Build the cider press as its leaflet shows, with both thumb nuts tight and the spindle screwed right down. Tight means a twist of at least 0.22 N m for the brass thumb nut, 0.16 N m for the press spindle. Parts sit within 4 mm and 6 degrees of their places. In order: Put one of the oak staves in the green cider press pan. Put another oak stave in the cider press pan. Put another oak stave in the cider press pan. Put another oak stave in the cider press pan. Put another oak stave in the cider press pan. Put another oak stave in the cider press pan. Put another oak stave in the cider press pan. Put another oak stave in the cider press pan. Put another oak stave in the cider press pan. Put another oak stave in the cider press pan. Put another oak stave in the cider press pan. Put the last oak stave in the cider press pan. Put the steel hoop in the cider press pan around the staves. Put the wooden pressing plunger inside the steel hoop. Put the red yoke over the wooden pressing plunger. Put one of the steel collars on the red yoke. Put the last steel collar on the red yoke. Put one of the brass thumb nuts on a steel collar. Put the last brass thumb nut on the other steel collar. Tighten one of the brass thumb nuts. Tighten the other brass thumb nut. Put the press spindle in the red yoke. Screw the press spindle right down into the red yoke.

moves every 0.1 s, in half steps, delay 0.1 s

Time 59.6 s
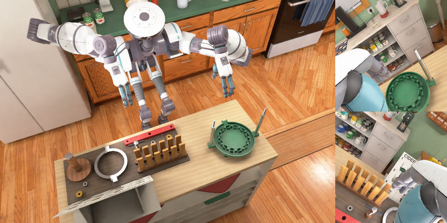C551 R435719461500600500537500407119t521487652i530630654m506630655e321675536 L556726477500600500463500593119t521514652i530370654m506370654e602751562

hold
R500496500 L500496500
R499484502e500484506 L501484502e499486502
R499468502e501466510 L499468502e497470503
R499454504e501452512 L499452502e495458504
R499446502e503450510 L499444502e491452498
R500442500e503450510 L501442502e491452498
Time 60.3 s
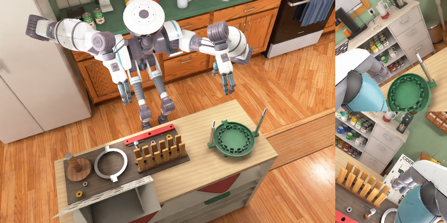C551 R434713461500600500537500407119t521487652i530630654m506630655e321669538 L556721477500600500463500593119t521514652i530370654m506370654e601746562

R499450498e502452508 L500450500e494456500
R500458500498500501500e502454508 L499456498e494458502
R500458500e502454508 L499458498e495460504
R500454500e502454506 L500456500498500499500e497460503
R500456500e502454506 L501456502e497460503
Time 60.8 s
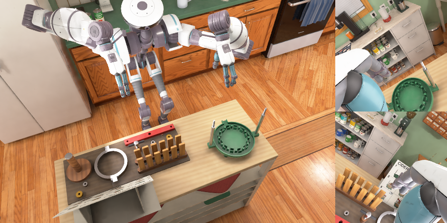C551 R434701462500600499537499407119t521487652i530630654m506630655e322657540 L556708477500600500463500593119t521514652i530370654m506370654e599734562

R500458500e502454506 L500458500e497460503
R500458500e502454506 L500458500e494458502
R501456498e503454503 L499456498e494456502
R501458498e503454503 L500456500e494458502
R502462499e503454503 L499464498e494462502
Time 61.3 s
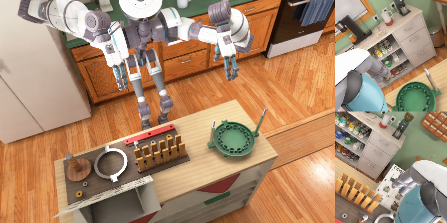C551 R434689461500600499537499407119t521487652i530630654m506630655e322645541 L556697477501600499463501593119t521514652i530370654m506370654e598724563

R502472499502500499500e501456502 L501476498502500501500e498470507
R501488498e502472499
R501500496e501490498 L503500497
R499506498
hold
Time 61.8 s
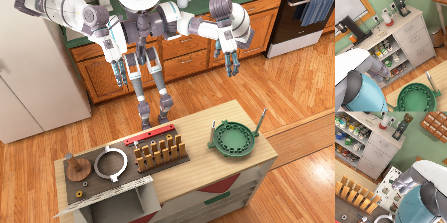C551 R435684461500600500537500407119t521487652i530630654m506630655e323637541 L556692477500600500463500593119t521514652i530370654m506370654e598718564

hold
hold
L499498502
B502496500
B505490500
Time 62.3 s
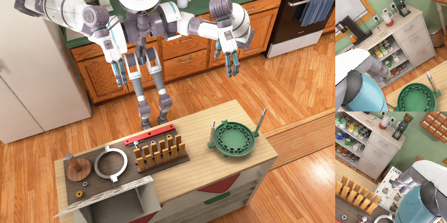C551 R435684461500600500537500407119t521487652i530630654m506630655e323637541 L556691477500600500463500593119t521514652i530370654m506370654e598717564

B508484500
B511478500
B513473500
B515468500
B517465499
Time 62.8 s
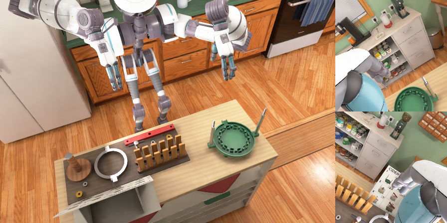C551 R429684454500600500537500407119t521487652i530630654m506630655e317637534 L550692470500600500463500593119t521514652i530370654m506370654e591718557

B518462499
B518462500
B518462500
L500500500 B518463500
B518464499
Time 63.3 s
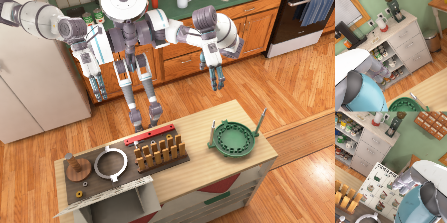C551 R414684439500600500537500407119t521487652i530630654m506630655e303637519 L535692455500600500464500593119t521514652i530370654m506370654e577717542

B516467500
B514471500
B511477500
B508483500
B505489500
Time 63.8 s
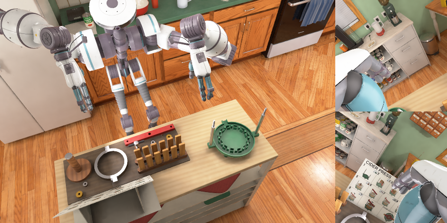C551 R402684425500600500537500407119t521487652i530630654m506630655e291637506 L523692441500600500464500593119t521514652i530370654m506370654e565717528

B503494500
hold
hold
hold
hold
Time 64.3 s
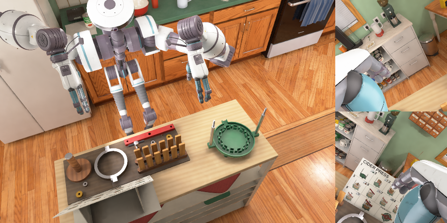C551 R400684424500600500537500407119t521487652i530630654m506630655e288637504 L521692439500600500464500593119t521514652i530370654m506370654e563717526

hold
hold
R498500499
R492500500
R481500499
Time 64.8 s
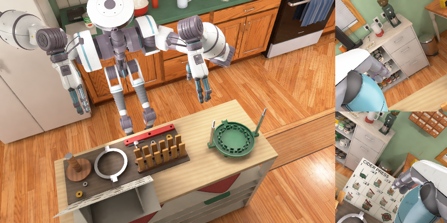C551 R400684424500600500537500407119t521487652i530630654m506630655e288637504 L521692439500600500464500593119t521514652i530370654m506370654e563717526

R470502498501498502500e480512510
R458504498e475516516
R450506500501496502500e468522520
R442508500502496501500e460530520
R434510503502494501500e456536519
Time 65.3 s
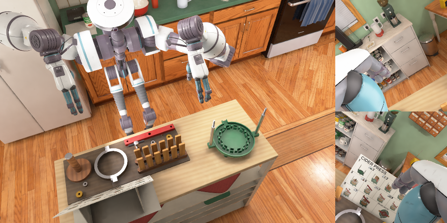C551 R392685423499600500538501408119t521487652i530630654m506630655e283641507 L521692439500600500464500593119t521514652i530370654m506370654e563718526

R428514503503494503500e452540520
R426520505503492503500e450546521
R427524507505490503500e450552521
R428530509504486501500e448560522
R430536510504484501500e449566517
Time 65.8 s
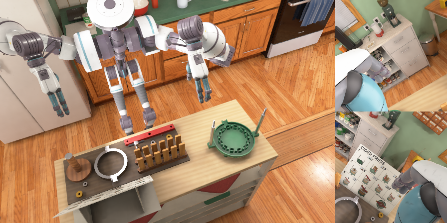C551 R374689425498600503544503410119t521487652i530630654m506630655e270653512 L521692439500600500464500593119t521514652i530370654m506370654e563717526

R433542513506482500500e451572512
R440546516506480500500e455576509
R450550515506476500500e459578504
R461554516504472501500e464580498
R472556517504470501500e469582493
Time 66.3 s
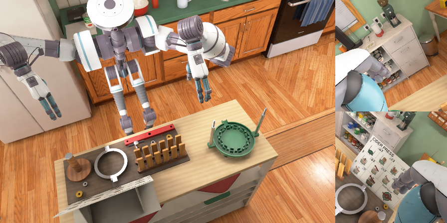C551 R358700428498600506558506419119t521487652i530630654m506630655e257672515 L521692439500600500464500593119t521514652i530370654m506370654e563718526

R480556518504468499500e475582486
R489556518503466497500e482582480
R499556517503466497500e488578474
R509554516501464498500e493578469
R517550516499462498500e498574465
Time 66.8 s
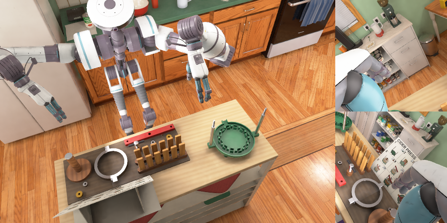C551 R354714433498600508579506439119t521487652i530630654m506630655e251694512 L521691439500600500464500593119t521514652i530370654m506370654e563717526

R522546517499462498500e503570462
R526542517499464498500e508564458
R530536516497464497500e510562457
R532532516497464497500e514556456
R534528515498468499500e517552458
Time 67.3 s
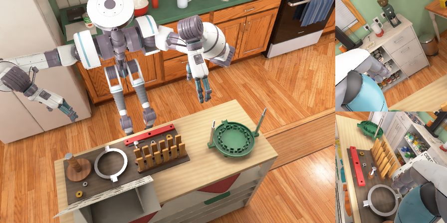C551 R359725437498600505594503467119t521487652i530630654m506630655e251711503 L521691439500600500464500593119t521514652i530370654m506370654e563717526

R533524513498470499500e517544459
R531520512496474499500e516536462
R526516509495476497500e514528471
R523512508498480499500e511522474
R519510507498484499500
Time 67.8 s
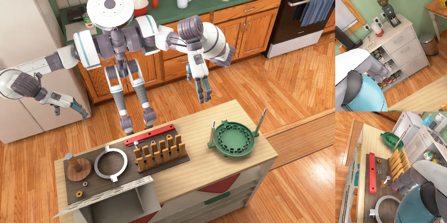C551 R367731440499600501600501492119t521487652i530630654m506630655e255721493 L521692439500600500464500593119t521514652i530370654m506370654e563717526

R514506506498488499500
R507504504
R503500503500496500500
hold
hold
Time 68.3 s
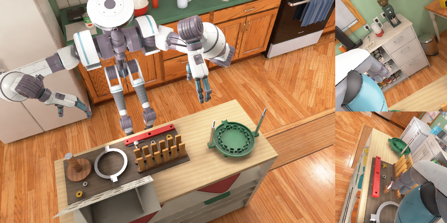C551 R370732441500600500600500502119t521487652i530630654m506630655e257723490 L521692439500600500464500593119t521514652i530370654m506370654e563717526

R500512500t500501500i500499500m500499500 L496518495499500502500t500499500i500501500m500501500e508500514
R500522500t500504501i500496501m500496500 L491538490497500505500t500496501i500504501m500504500e517500530
R500534500t500507501i500493501m500492500 L489558484498500507500t500493501i500507501m500508500e522504539
R500536500t500509501i500491501m500490500 L486566479497500509500t500491501i500509501m500510500e524502545
R498544501t500510500i500490500m500489500 L482578476495500512500t500490500i500510500m500511500e524512547
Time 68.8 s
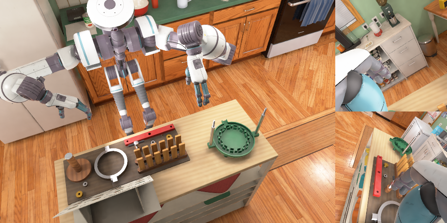C551 R370736441500600500600500502115t522490653i530625655m506626654e256722492 L519698437498600499464500593115t522510653i530375655m506374654e566717531

R498550501t500511500i500490500m500489500 L482582474494500514500t500489500i500510500m500511500e516528533
R498554501500502500500t500511500i500490500m500489500 L479586473494502514500t500489500i500510500m500511500
R502556499t500511500i500490500m500489500 L479586473494502514500t500489500i500510500m500511500
R502554499t500511500i500489500m500489500 L480588475493500512500t500489500i500511500m500511500
R500548500t500511500i500489500m500489500 L482586476495500512500t500489500i500511500m500511500
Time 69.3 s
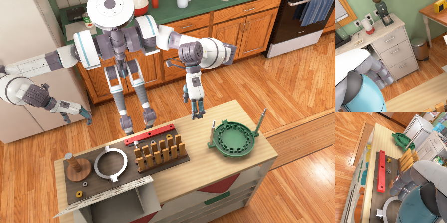C551 R370749441499600500600501501082t522507653i530609655m506609654e253718498 L514718431487599495464500593082t522493653i530391655m506391654e569725537

R498540501t500503500i500499500m500499500 L483586478495500512500t500489500i500511500m500511500
R500532500t500511499i500494499m500497499 L482586480496500514500t500490500i500511500m500511500e498566513
R502526499t500499500i500498500m500498500 L482588480493500512500t500491500i500511500m500511500
R502520501t500499500i500499500m500499500 L486590479493500512500t500491500i500511500m500511500
R502510499t500507500i500494500m500496500 L486588479495500512500t500491500i500506500m500511500
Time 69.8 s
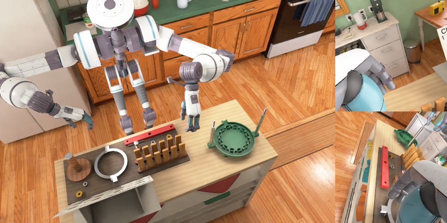C551 R370758441499600500600501501060t522519653i530598654m506600654e252716500 L509740425477597491464500593049t522478653i530408655m506408655e569741540

Rt500501500i500499500m500499500 L484584480495500512500t500491500i500506500m500505500
R500500500 L483576478495500512500t500501500i500502500m500501500
L484568480495500510500t500495499i500508499m500502499
L489554484496500507500t499500500i500502500m500502500e495528510
Ri500501500 L493538490497500505500t500496500e495518506
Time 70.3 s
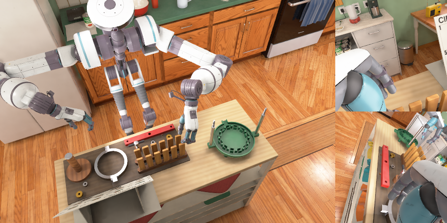C551 R371760441500600500600500501059t521519653i530597655m506598654e252716500 L505760420468594488464500593033t522470653i530417655m506417654e567754544

L496520495t500497500i500502500m500501500e499508504
L497508497t501489498i500507498m500504499
Lt500499500i500499500m499500500
Li500497500m500499500
hold
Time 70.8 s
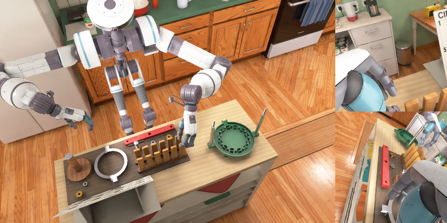C551 R371760441500600500600500501060t521518653i530598655m506598654e252716500 L503765418465593487464500593019t522461652i530424654m506421654e566756544

L502512499
L502536499
L502552499t500497500i500503500m500503500
L500554500t500495500i500504500m500504500
L500538500i500504500m500504500
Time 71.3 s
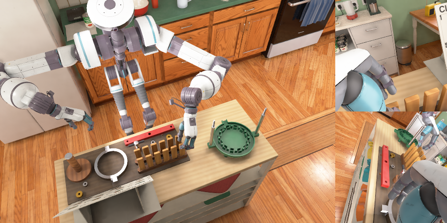C551 R371760441500600500600500501060t521518653i530598655m506598654e252716500 L504771418466593487464500593025t521465653i530419654m506419654e566759546

L500524500t500496500i500504500m500504500
Lt500496500i500504500m500504500
Li500504500m500504500
Lt500496500i500504500m500504500
Lt500496500i500504500m500504500
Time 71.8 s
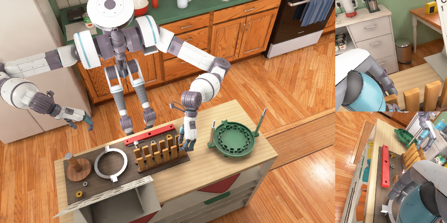C551 R371760441500600500600500501060t521518653i530598655m506598654e252716500 L504776418465593486464500593012t522458653i530426654m506426654e566761547

Lt500501500i500505500m500505500
L500496500t500497499i500502499m500500499
L498466501t501491497i500504498m500501499
L496428501500496500500t501484495i500506497m500501498e505468482
L498390501500480500500m500503498e503452468
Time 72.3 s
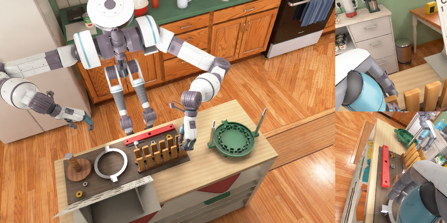C551 R371760441500600500600500501060t521518653i530598655m506598654e252716500 L504774418465593487464500593009t522458653i530429654m506428654e566761547

L504376501500462500500i500508497m500504498e499442454
L512368499500448500500m500505498
L526374496500440500500
L556396484499438498500
L587428470501438498500
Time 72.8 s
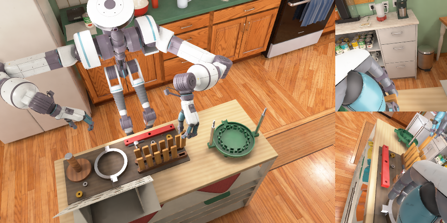C551 R370760441499600500600501501060t521518653i530598655m506598654e252716500 L506744417471592475436500577007t521456653i530429654m506428654e565747536

L613462460501440498500e490460465
L627482463501440498500e493468477
L627490494501440498500e500476494
L620490531501440498500e511482516
L604494576499440496500e531468549
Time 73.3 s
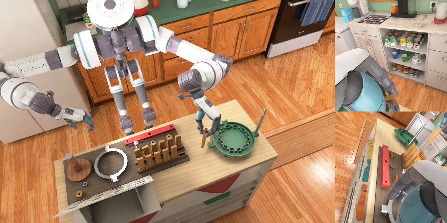C551 R371760441499600500600501501060t521518653i530598655m506598654e252716500 L533734410487593465406500535007t521456653i530429654m506428654e563738528

L584502602499442496500e545442576
L568516605501446498500e545432581
L553532587502450499500e532428566
L533554555504456499500e518440541
L516560527502464499500e506452515
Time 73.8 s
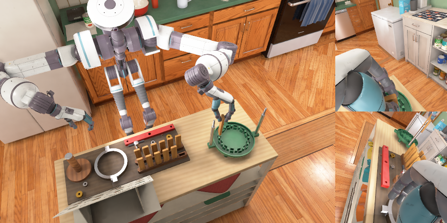C551 R371760442500600500600500501060t521518653i530598655m506598654e252716500 L554736431506592462401501488007t521456653i530429654m506428654e572726544

L505546509504478501500e499472498
hold
L501502502
L501500502
hold
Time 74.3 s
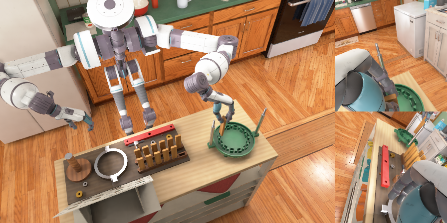C551 R371760441500600500600500501060t521518653i530598655m506598654e252716500 L557744435512593465404502471007t521456653i530429654m506428654e573719546

L500518500e501496504
L501552502503502497500e502494508
L503576503503502495500e503506510
L502576501e502518506
L504558501
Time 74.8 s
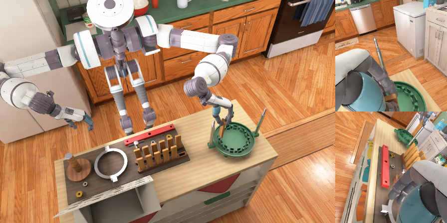C551 R370760441500600500600500501060t521518653i530598655m506598654e252715500 L557753435513593466404504472007t521456653i530429654m506428654e573719547

L502536501
L501520502
L501510502
L500508500
L502508499
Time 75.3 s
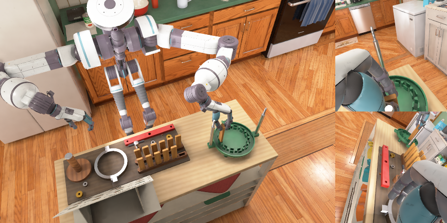C551 R371760441500600500600500501060t521518653i530598655m506598654e252715500 L557762436514593466404504472007t521456653i530429654m506428654e573723548

L500512500
L500516500
L500518500
L500522500
L501522502
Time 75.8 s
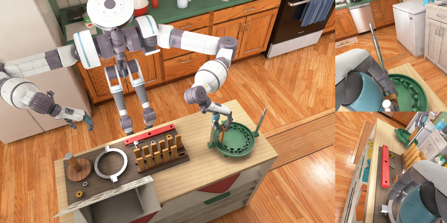C551 R371760441500600500600500501060t521518653i530598655m506598654e252715500 L558765436514593466404504472007t521456653i530429654m506428654e573725548

L501522502
L500518500
hold
hold
Lt501494498i499504499m500502499
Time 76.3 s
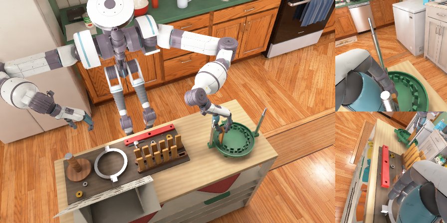C551 R370760441500600500600500501060t521518653i530598655m506598654e252715500 L558769436514593465404504472007t522456653i530429654m506428654e574726549

Lt499500500i500501500m500501500
Lt500501500i500499500m500499500
hold
Lt500501500i500499500m500498500
Li500499500
Lt501503500i500497500m500497500
